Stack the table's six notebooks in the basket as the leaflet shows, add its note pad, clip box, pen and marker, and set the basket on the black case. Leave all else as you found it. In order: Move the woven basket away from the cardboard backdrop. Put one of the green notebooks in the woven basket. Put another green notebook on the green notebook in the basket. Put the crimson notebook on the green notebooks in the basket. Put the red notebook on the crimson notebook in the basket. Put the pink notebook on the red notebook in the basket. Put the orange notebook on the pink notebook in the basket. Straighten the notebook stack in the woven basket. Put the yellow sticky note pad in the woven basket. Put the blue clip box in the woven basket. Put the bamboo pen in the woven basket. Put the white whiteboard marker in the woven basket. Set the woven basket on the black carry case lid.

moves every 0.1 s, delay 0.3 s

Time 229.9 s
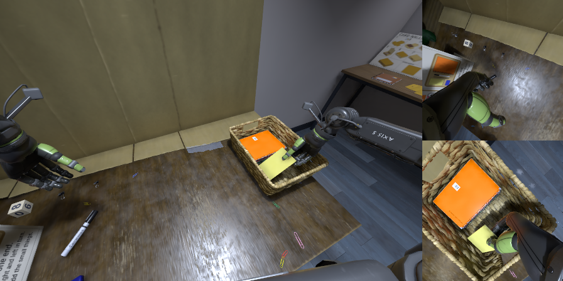C546 R573625343427561469546577545000t515542624i520555626m505553625r488549621l473550609e625558276 L405588305558581494581441492080t515501624i521405625m504406626r487406621l473407608e366544236 E492546

R501512499t499528485
hold
hold
hold
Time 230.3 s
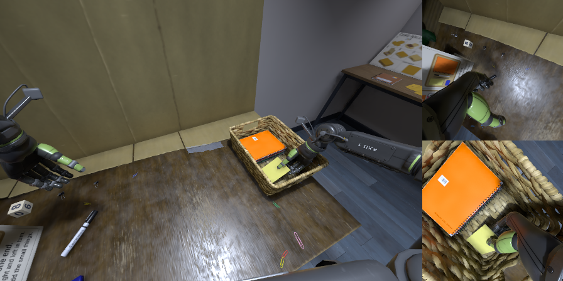C546 R573636342427561469546577545000t515542624i520556626m505553625r488549621l473550609e624562278 L405588305558581494581441492080t515501624i521405625m504406626r487406621l473407608e366544236 E492546

R500498498501501500500t499521491i500482493m500497499r501497499
R500497497500502499500t499507498i500494498m500499500r500499500
R501498498496505495500t500499500i499501500m500501500r500501500l500501500
R501501501492509490500t500498500i497504500m500503500r500503500l500504500
R501505503493510485500t500496500i500506500m500505500r500506501l500505500
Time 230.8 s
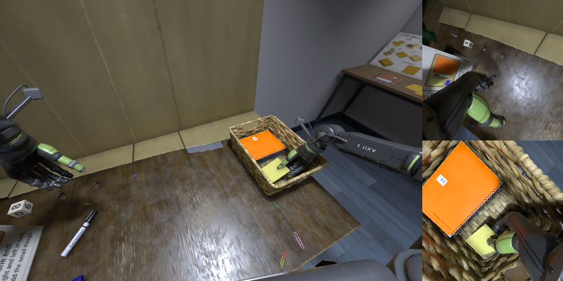C546 R573636342427562471547576545000t516541624i524555626m505554625r488551622l473550609e624561277 L405588305558581494581441491080t515501624i521405625m504406626r487406621l473407608e366544236 E492546

R503509504497508482500t499487500i499512500m500512500r499516499l499516500
R509512505501504482500i500509499m500510500r500512499l500511500
R515513507505501484500i500504499r500509499l500508500
R519510508506500487500t500497500l500505500
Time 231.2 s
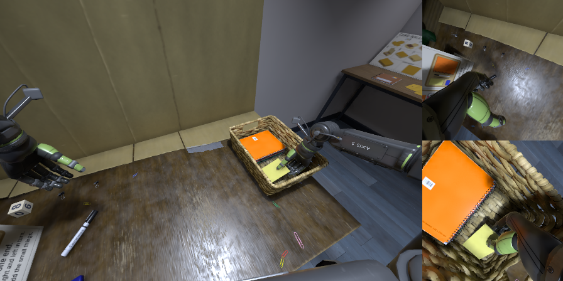C546 R574638343435571473563570532006t516538624i521560626m505558625r488555623l473555609e621562282 L405588305558581494581441492080t515501624i521405625m504406626r487406621l473407608e366544236 E492546

R518504507505500489500
R511491504
R503477501501500498500
R499464498l500501500
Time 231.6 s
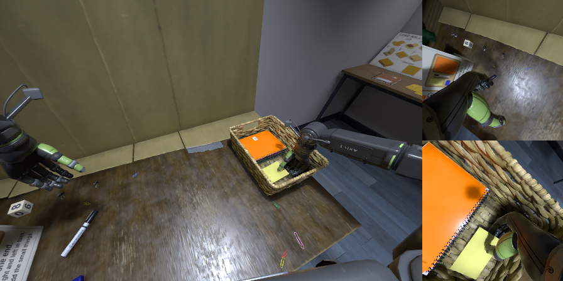C546 R582643346451585479578553534024t515527624i521567626m505566625r487567622l472567609e620562284 L405588305558581494581441492080t515501624i521405625m504406626r487406621l473407608e366544236 E492546

R496455497e505484494
R495450497
R494450498
R494456497
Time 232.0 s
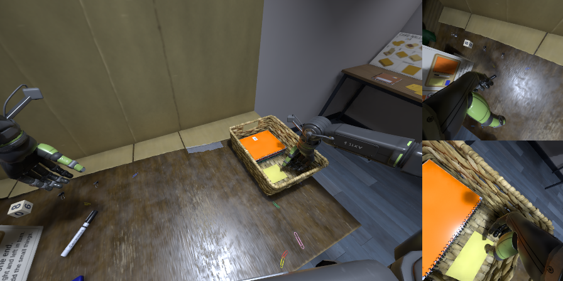C546 R583633347455587481580549535024t515527624i521567626m505567625r487567622l472569609e622558282 L405588305558581494581441491080t515501624i521405625m504406626r487406621l473407608e366544236 E492546

R495464497
R498479498
hold
R500499499
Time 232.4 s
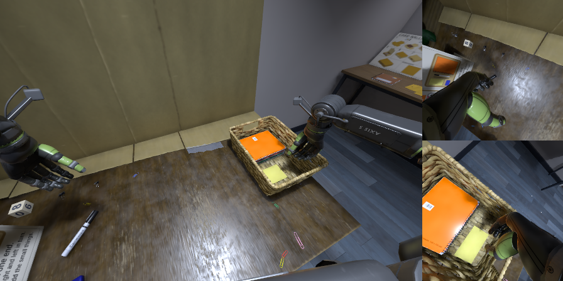C546 R581613346455587481580549535024t515527624i521567626m505567625r487567622l472569609e623554281 L405589305558581494580441492080t515501624i521405625m504406626r487406621l473407608e366545236 E492546

hold
hold
hold
hold
hold
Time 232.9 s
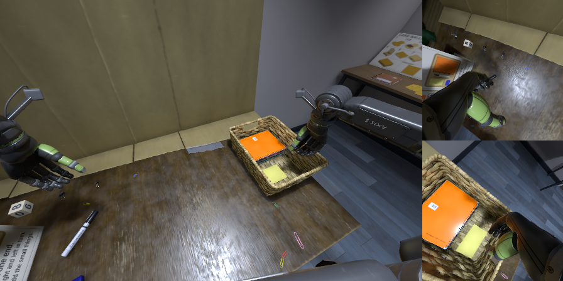C546 R580610346454587481580550535024t515527624i521567626m505567625r487567622l472569609e623554281 L405589305558581494581441491080t515501624i521405625m504406626r487406621l473407608e366545236 E492546

hold
R495489490500503501500 L500505495500491503500t500494500i500506500m500509499r500505500l500506501
R489477479499505503500 L501512491500482506500
R484466470498508505500 L502519486499474508500t500494500i500506500m500505499r500505500
R481460465498509505500 L503524484498468510500t500498500i500502500r500505500
R481460466498509505500 L503527483497464511500t500491500i500505500m500502500e501499507
R484466471498508505500 L502528484496463511500t500497500i500503500m500502500r500503500e502497513
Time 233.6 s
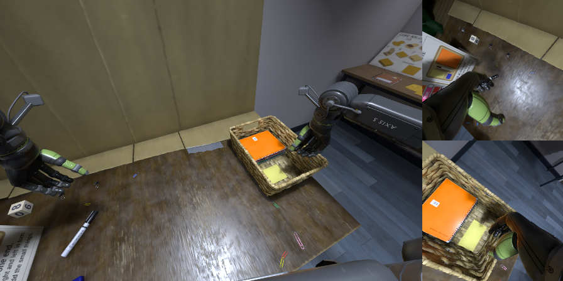C546 R576602339450585483580553529024t515527624i521567626m505567625r487567622l472569609e624552277 L405594302552585506584447511068t515495624i521411625m504414625r487410621l474416610e366546235 E492546

R491479483 L502528486494463510500t500492500i500505500m500503500
R497492494 L503528486492463509500t500502500i501500500m500500501
R499499499499500501500 L503529487491463508500t500502500
L503529488491462507500i500499500
